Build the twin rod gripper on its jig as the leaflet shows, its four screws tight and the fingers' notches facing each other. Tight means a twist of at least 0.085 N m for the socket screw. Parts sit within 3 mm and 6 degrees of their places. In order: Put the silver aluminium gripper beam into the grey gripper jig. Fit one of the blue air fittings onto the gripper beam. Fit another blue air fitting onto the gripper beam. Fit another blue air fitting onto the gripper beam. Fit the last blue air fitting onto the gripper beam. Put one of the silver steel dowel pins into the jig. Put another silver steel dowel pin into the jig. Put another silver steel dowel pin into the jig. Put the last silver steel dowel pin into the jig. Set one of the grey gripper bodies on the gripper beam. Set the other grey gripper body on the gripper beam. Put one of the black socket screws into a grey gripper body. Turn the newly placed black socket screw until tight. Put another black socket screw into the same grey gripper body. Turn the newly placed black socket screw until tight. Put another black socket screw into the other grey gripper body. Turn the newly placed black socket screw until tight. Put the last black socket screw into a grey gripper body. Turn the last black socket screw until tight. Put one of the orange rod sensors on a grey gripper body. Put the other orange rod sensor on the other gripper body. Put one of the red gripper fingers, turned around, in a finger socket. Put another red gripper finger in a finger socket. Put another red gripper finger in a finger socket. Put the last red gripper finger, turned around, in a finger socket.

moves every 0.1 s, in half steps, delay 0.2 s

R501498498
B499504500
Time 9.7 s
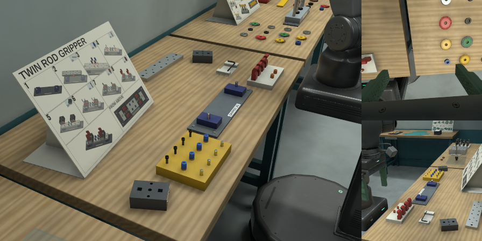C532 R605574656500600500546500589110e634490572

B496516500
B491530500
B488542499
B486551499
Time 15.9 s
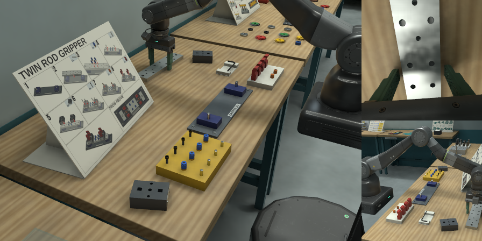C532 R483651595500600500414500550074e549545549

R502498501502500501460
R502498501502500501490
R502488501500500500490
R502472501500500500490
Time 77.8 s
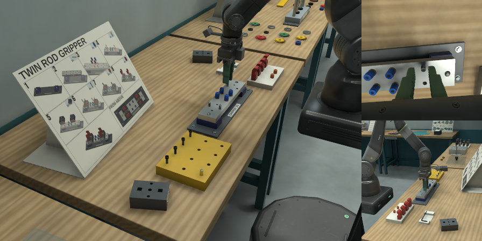C532 R543632530500600500546500589022e594497511

R472480378
R474488374
R471492376
R471496376
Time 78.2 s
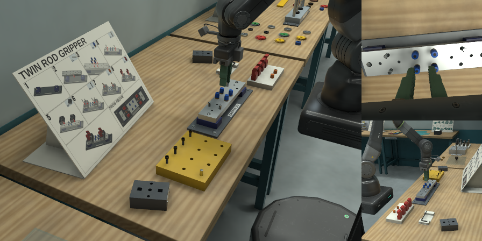C532 R537626505500600501546500589022e596496501

R471500376
R471504376
R471506376
R471508376
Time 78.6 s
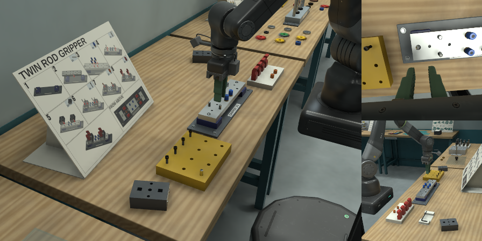C532 R530625477500600501546499589022e592500488

R473512376
R472516378
R472522378
R472530380
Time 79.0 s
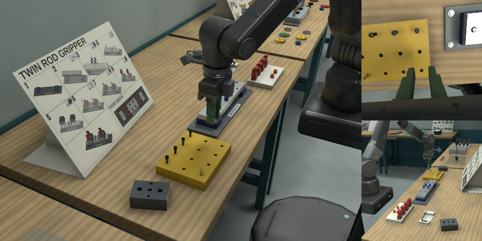C532 R524628450500600501546499589022e587508474

R476538398
R483546428
R491548459
R497544484
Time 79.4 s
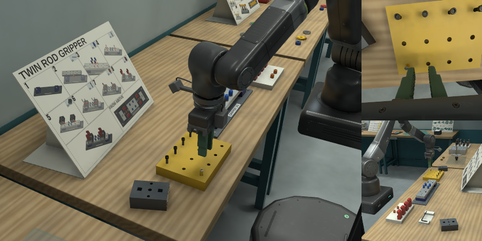C532 R518635425500600501546499589022e581520460

R498530499
R501512504
hold
hold
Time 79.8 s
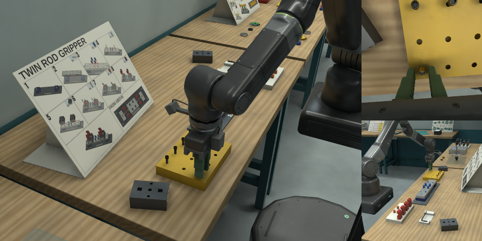C532 R517643422500600500546500589022e578524457

hold
R500498500500500500478
hold
hold
hold
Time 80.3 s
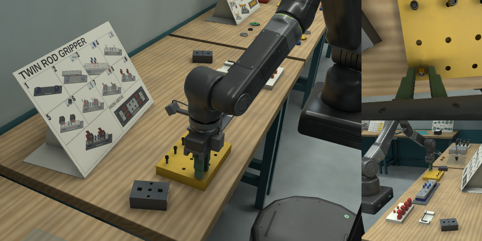C532 R517643422500600500546500589022e578524457

hold
R501500503
R501490503
R503472503
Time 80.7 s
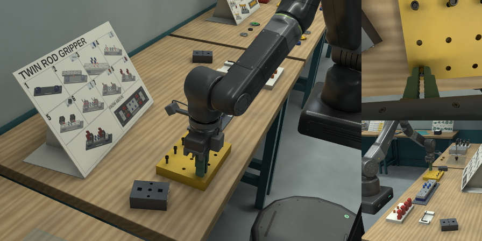C532 R517643422500600500546500589007e578524457

R508454520
R516448550
R526452579
R534460598
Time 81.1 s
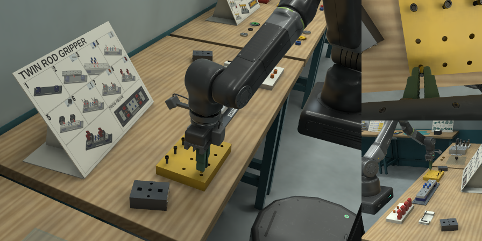C532 R518636425500600500546500589007e582517462

R536468610
R537476612
R537482612
R536484614
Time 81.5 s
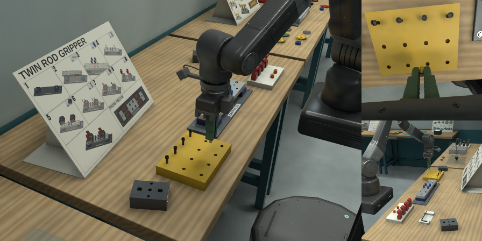C532 R525628447500600499546501589007e589506476

R536486614
R538490615
R538492615
R536494614
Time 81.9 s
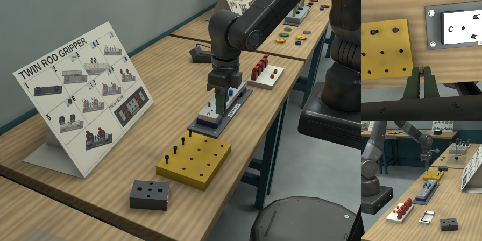C532 R533625472500600499546501589007e596498490

R536498614
R536502614
R536506616
R536510616
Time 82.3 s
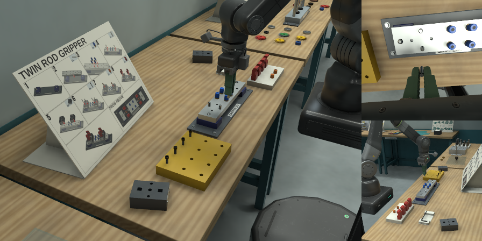C532 R541624494500600499546501589007e600495499

R536518610
R532526598
R523534574
R512538540
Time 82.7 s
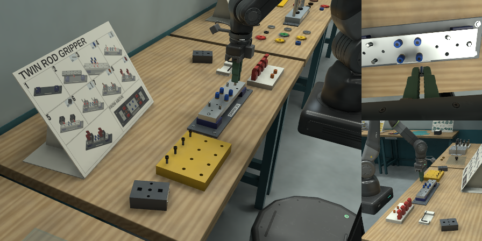C532 R550628521500600499546501589007e602494510

R504530514
hold
hold
hold
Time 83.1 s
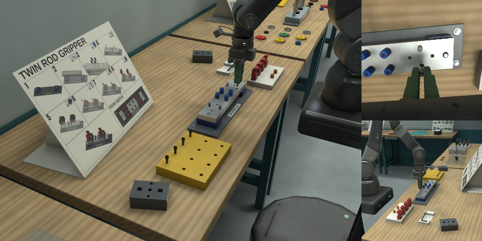C532 R552635529500600500546500589007e596496512

hold
R500504500
R502508501
R502508501
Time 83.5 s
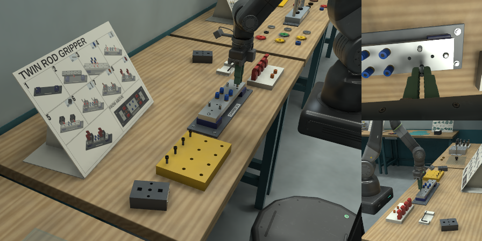C532 R552635529500600500546500589007e595496512

R502506501
R502504501
R502504501
R502506501
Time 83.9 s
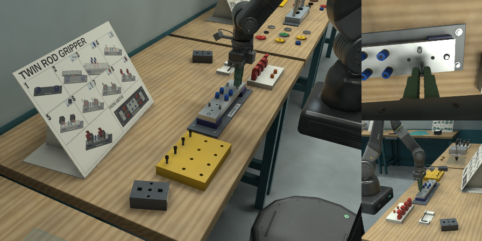C532 R552636529500600500546500589007e594497512

R502510501
R500510500
R502510501
R502506501
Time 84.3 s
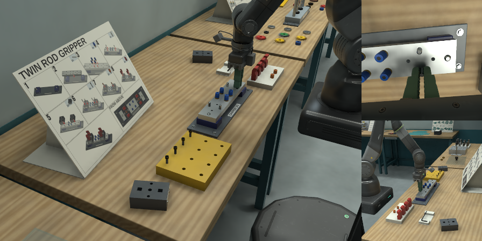C532 R552638529500600500546500589007e592498512

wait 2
R502502501500500500540
R502502501500500500540
R502502501500500500540
R502502501500500500540
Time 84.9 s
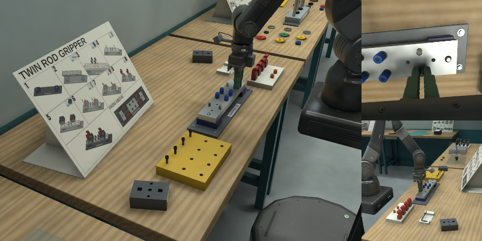C532 R552639529500600500546500589007e591498512

R500500500500500500540
R500498500500500500531
hold
hold
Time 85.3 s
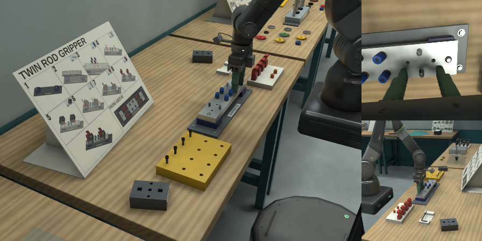C532 R552639529500600500546500589047e591498512

hold
hold
R502488501
R501468503
R497454522500498500500
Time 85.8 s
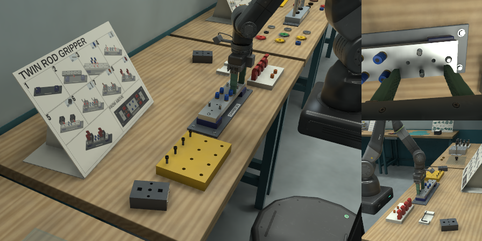C532 R552639529500600500546500589072e592498512

R485450556500492500500
R475460589500486500500
R468474610500484500500
R465486619500482500500
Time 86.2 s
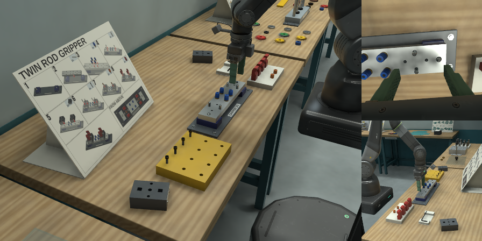C532 R550629538500600500542500591072e598495517

R463494625500482500500
R465498625502482501500
R465502625502482501500
R464504623502482501500
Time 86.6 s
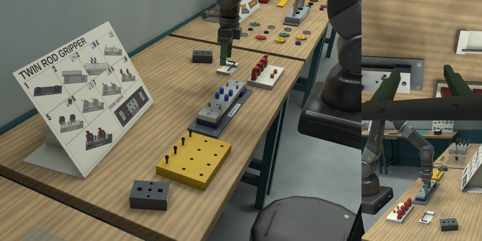C532 R542626564500600499530501596072e591500530

R464506623502482501500
R464508621502482501500
R466510615502482501500
R473508596502486501500
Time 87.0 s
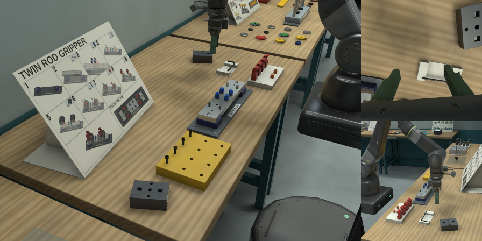C532 R534627592500600499516501599072e583509546

R481506567502490501500
R489502538502494501500
R497500514
hold
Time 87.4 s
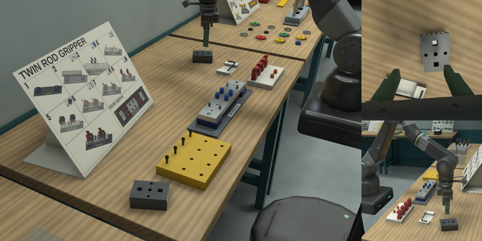C532 R529629610500600499507501600072e579515554

hold
hold
hold
R499498497
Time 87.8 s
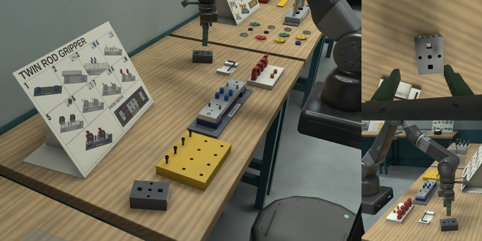C532 R528629612500600499506501600072e578516555

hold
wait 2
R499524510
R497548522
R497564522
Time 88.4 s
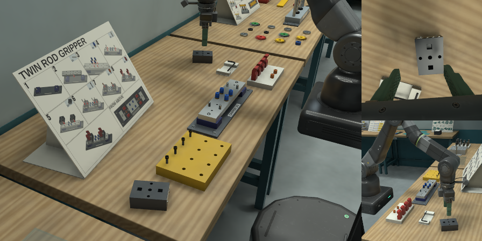C532 R528629612500600499506501600072e578516555

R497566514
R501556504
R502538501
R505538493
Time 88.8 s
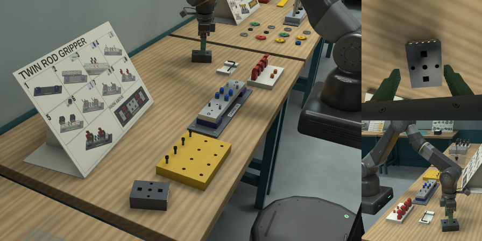C532 R527643617499600500506500600072e572525561

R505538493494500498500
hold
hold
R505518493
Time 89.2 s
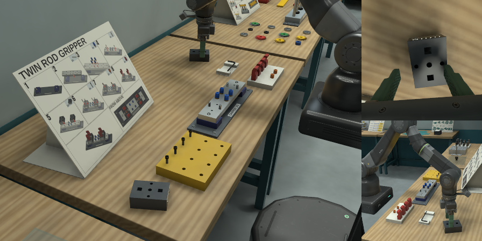C532 R526643617500600505506495600072e571525560

R505498493
R505474493
R505452493
R504446495
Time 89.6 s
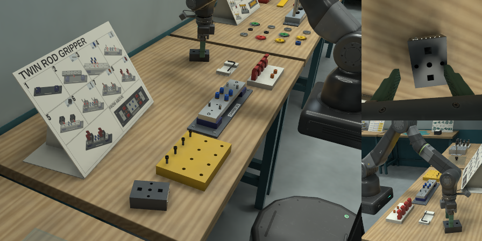C532 R527643617500600502506498600072e573524560

R503458497
R501478498
hold
hold
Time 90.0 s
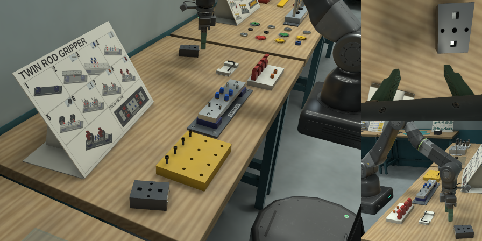C532 R527633616500600500506500600072e576520558

hold
R488504515
R474510531500502500500
R461518544500504500500
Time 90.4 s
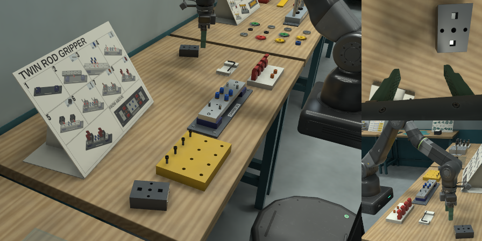C532 R526633617500600500506500600072e575521559

R454520552500504500500
R456526553500504500500
R461530546502504501500
R476534528
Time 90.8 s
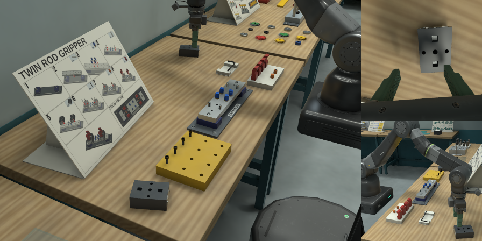C532 R516638629500600499509501600072e568534567

R490534509
R499532502499502502500
R501526498
R501516498
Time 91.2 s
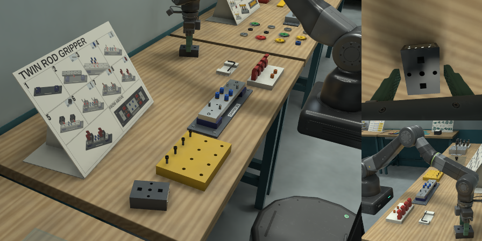C532 R513646633500600500510500599072e564541570

hold
hold
hold
hold
R501498498502500501460
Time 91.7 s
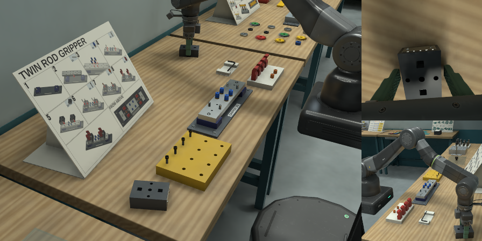C532 R513648633500600499511501599072e564543571

R501498498502500501460
R501498496500500500460
hold
hold
R501498498500500500460
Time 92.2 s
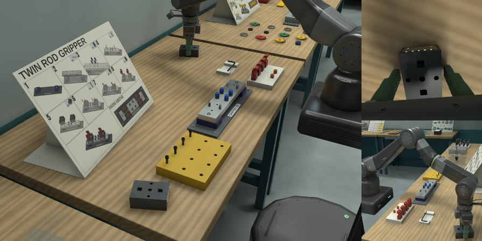C532 R513648633500600500511500599058e564542571

R503494499500500500490
R503478499500500500490
R501458498500500500490
R503444491
R509438475500502500500
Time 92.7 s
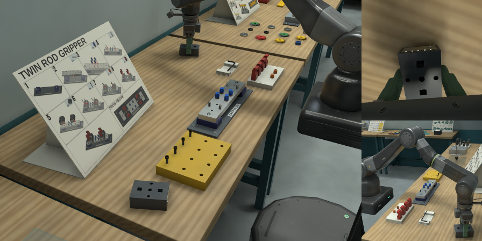C532 R513644633500600500511500599058e565540570

R518440447500506500500
R528446421500508500500
R535456406500510500500
R537464401501510498500
